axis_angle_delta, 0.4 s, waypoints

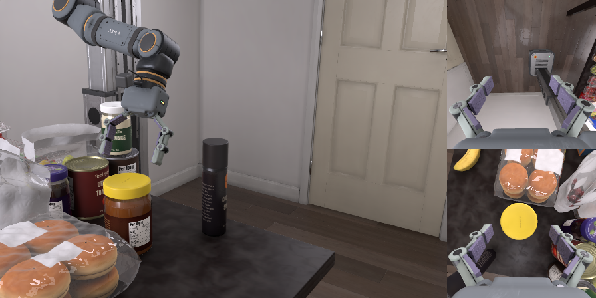R 469 -527 178, 8 -49 -86, -99 -17 0, 106. L 402 337 578, 0 0 -100, 0 -100 0, 106. Camera 1095 -1149 472, -53 80 -30, 83 56 2

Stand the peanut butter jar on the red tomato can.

right position: 1.2 -1.6 -5.1
left position: 0.0 0.0 0.0
